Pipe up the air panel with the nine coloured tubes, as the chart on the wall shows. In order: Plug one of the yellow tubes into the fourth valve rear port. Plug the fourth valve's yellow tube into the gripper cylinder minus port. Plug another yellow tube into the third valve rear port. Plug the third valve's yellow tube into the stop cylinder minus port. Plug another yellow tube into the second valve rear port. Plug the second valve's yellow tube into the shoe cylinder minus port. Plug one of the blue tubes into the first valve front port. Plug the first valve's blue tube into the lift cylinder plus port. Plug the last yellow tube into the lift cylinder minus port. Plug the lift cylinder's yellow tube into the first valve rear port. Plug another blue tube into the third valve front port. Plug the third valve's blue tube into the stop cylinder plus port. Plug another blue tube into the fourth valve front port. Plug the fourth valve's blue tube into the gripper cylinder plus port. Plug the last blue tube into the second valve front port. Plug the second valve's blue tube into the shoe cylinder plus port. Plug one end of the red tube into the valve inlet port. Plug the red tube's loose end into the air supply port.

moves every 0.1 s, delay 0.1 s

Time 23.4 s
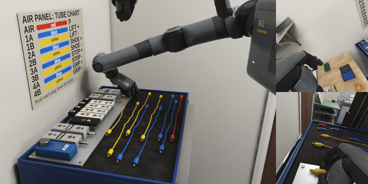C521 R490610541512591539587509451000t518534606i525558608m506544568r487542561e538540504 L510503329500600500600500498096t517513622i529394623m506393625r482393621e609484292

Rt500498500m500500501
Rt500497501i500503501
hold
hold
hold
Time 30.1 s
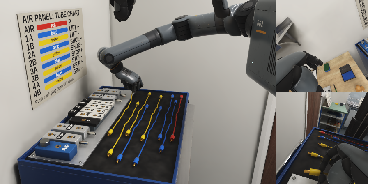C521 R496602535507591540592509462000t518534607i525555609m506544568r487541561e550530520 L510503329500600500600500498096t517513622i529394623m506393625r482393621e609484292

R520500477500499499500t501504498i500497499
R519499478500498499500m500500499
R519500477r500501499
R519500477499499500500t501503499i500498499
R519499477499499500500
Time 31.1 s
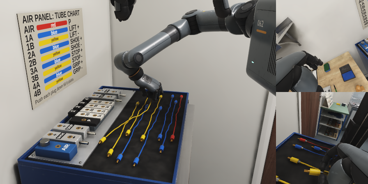C521 R516603510505591542594510468000t518535607i525554609m506544568r487542561e561526528 L510503329500600500600500498096t517513622i529394623m506393625r482393621e609484292

R501517498
R500514500t500502501i500498500m500500506r500499506
R501511500t500503501i500498501
R501506500t500503501i500499501r500499505
Rt499504500i499496499
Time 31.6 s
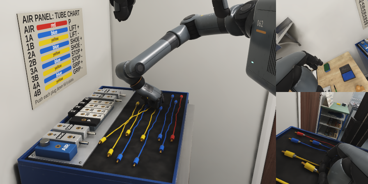C521 R516612509505591541594509468000t518538607i524551609m506543573r487541565e560530527 L510503329500600500600500498096t517513622i529394623m506393625r482393621e609484292

Rt499499500i500499499
Rt500502499i500497498m500500499r500500499
Rt500503499i500496498m500500497r500500497
Ri500497498m500500498
Rt499500500i500501499r500500499
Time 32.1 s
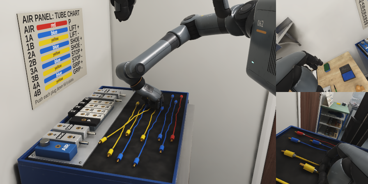C521 R517612509505591541594509468000t518539607i524549608m506544573r487540566e560531527 L510503329500600500600500498096t517513622i529394623m506393625r482393621e609484292

Rt499495501i501509501m500500502r500500502
Rt499491502i501512501m500500503
Rt499491502i501511501r500500502
Rt500492501i501509501
Rt499495500i500506501
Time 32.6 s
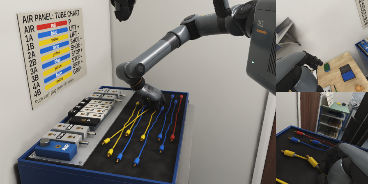C521 R517612509505591541594509468002t518533608i525558608m506544575r487540566e560531527 L510503329500600500600500498096t517513622i529394623m506393625r482393621e609484292

Rt499496500i500505501
hold
Ri500503502
R500500500t499500501
R500497500
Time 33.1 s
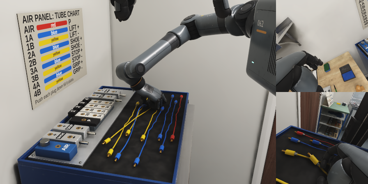C521 R517612509505591541594509468009t517528607i525563608m506544575r487540567e560531527 L510503329500600500600500498096t517513622i529394623m506393625r482393621e609484292

R500492500t499501500
R500489498t500502500i500501501
R500488494i500498500
R500488491t501502500i500497499
R499489492
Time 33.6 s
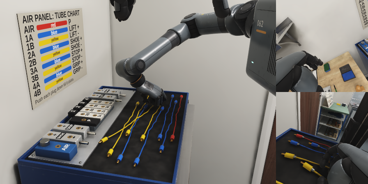C521 R517608507505591541594509468009t517529608i526565610m506544575r487540567e560529527 L510503329500600500600500498096t517513622i529394623m506393625r482393621e609484292

R500493496
R500498499
hold
hold
R501500502500505500500
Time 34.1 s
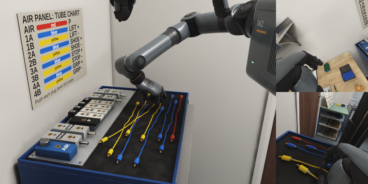C521 R516605505505591541594509468007t517530608i525562609m506544575r487540567e560528527 L510503329500600500600500498096t517513622i529394623m506393625r482393621e609484292

R501500505500510500500e502494502
R501501509501514500500
R501501512501518500500
R502501512500519500500
R502500511500517500500
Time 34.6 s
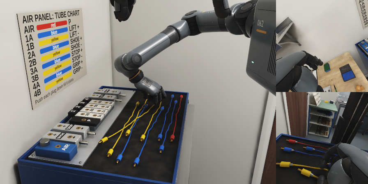C521 R517605508513591540586510449006t517530608i525562609m506544575r487540567e561526528 L510503329500600500600500498096t517513622i529394623m506393625r482393621e610484292

R501500509500513500500
R501500506500509500500
R501500503500505500500
hold
hold
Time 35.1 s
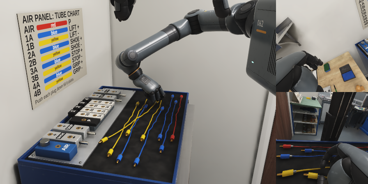C521 R518605513521591536573510432006t517530608i525562609m506544575r487540567e563525530 L510503329500600500600500498096t517513622i529394623m506393625r482393621e609484292

R503507503
R505514507
R505514506499500500500
R503511504
R501509501
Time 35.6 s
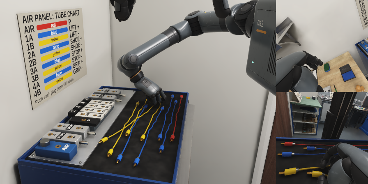C521 R520609514522591535572509432006t517530608i525562609m506544575r487540567e564527530 L510503329500600500600500498096t517513622i529394623m506393625r482393621e609484292

R501508500
R500505499
hold
R500503500
Ri500501501
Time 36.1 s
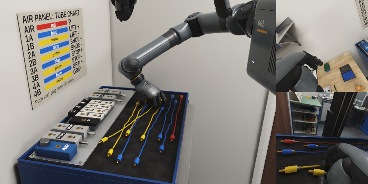C521 R520612515522591535572509432006t518530608i525562608m506544575r487540567e564528530 L510503329500600500600500498096t517513622i529394623m506393625r482393621e609484292

Rt499500500
Rt500502500i500496501
Rt500504500
hold
Ri500495500
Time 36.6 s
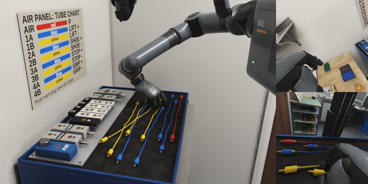C521 R520612515522591535572509432004t518532607i525560609m506544575r487540567e564528530 L510503329500600500600500498096t517513622i529394623m506393625r482393621e609484292

Rt499499500i500499500
Rt500501499i500497499m500500498r500500499
Rt500503498i500496498m500500497r500500497
Rt500503499
Rm500500497r500500497
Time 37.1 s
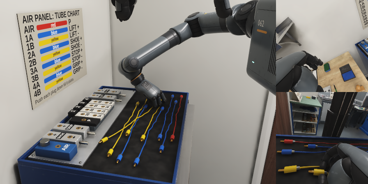C521 R520613515522591535572509432001t518533607i525558608m506544573r487540566e564528530 L510503329500600500600500498096t517513622i529394623m506393625r482393621e610484292

Rm500500497r500500497
Rm500500497
Rm500500497r500500497
Rm500500497r500500497
hold
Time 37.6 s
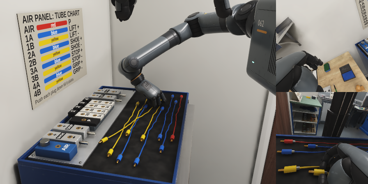C521 R520613515522591535572509432001t518534607i525558608m506544569r487540561e564528530 L510503329500600500600500498096t517513622i529394623m506393625r482393621e609484292

R499501501m500500497r500501498
R499499501
R499496501
R500493500r500501500
R501489500i500498500m500500501
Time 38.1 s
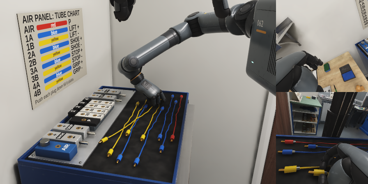C521 R520611515522591535572509432001t517534607i525557608m506544565r487541558e564528530 L510503329500600500600500498096t517513622i529394623m506393625r482393621e609484292

R501485500m500500502r500500502
R500484500i500498499
R499486500m500500502r500499502
R500489501
R500495501
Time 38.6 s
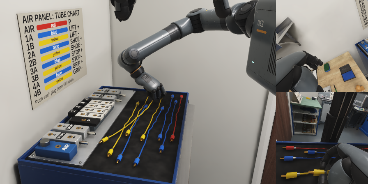C521 R520604515521591535572509432001t517534607i525557609m506544567r487541560e566524531 L510503329500600500600500498096t517513622i529394623m506393625r482393621e609484292

R500499500
hold
hold
R492500503
R483500507
R475501511501499500500
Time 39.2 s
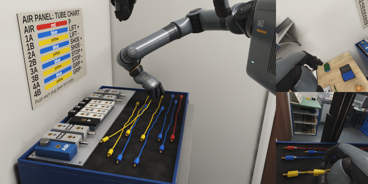C521 R518603516522591535572509431001t517534607i525557609m506544568r487541560e565524531 L510503329500600500600500498096t517513622i529394623m506393625r482393621e609484292

R468501514
R466502515e475509483
R469504514e474508481
R480509508
R491515503i500497499
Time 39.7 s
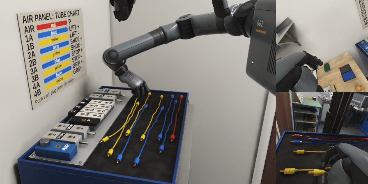C521 R502604523522591535573509432001t517534607i525557609m506544568r487541560e553530523 L510503329500600500600500498096t517513622i529394623m506393625r482393621e609484292

R498517501t501503499m500500499r500501499
R500515501t501502499i500498499
R500512500m500500501r500501500
R500509500m500500501r500500501
hold
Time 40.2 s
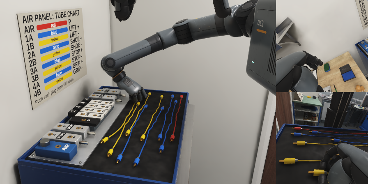C521 R501612524522591535573509432001t517533607i525557609m506544568r487542560e550534519 L510503329500600500600500498096t517513622i529394623m506393625r482393621e610484292

hold
Ri500497499
Rt500503500m500500499
Rt500503499r500500499
hold
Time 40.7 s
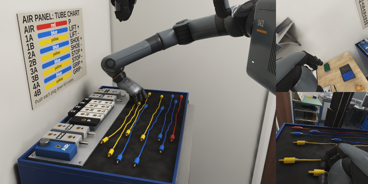C521 R501612524521591535573509432000t517534607i525557609m506544568r487542560e550535519 L510503329500600500600500498096t517513622i529394623m506393625r482393621e610484292

Rt500501500i500499499m500500502r500500502
Rt500498501i500503500r500498504
Rt500497501i501505500m500498505r500499506
Rt500496501m500498505r500499505
R500503500i500503500m500499505r500501505
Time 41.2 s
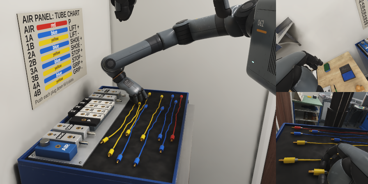C521 R501612524521591535573510432002t518533607i525560609m506543570r487540563e550535519 L510503329500600500600500498096t517513622i529394623m506393625r482393621e610484292

Rt499496501m500501504r500500504
R501503501t499496502i500502501m500502503
R501504502m500502503
Rm500502502
Rr500501500
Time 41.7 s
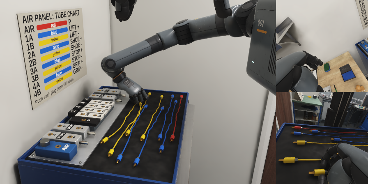C521 R501612524521591536573510432005t518531606i525562608m506544577r487540568e549535518 L510503329500600500600500498096t517513622i529394623m506393625r482393621e610484292

Rt499496503m500501500
Ri500502502r500501499
Rt498496503m500500499
Rt499498502i500501501m500500499r500500499
R501504502t499503501i499496500m500499498
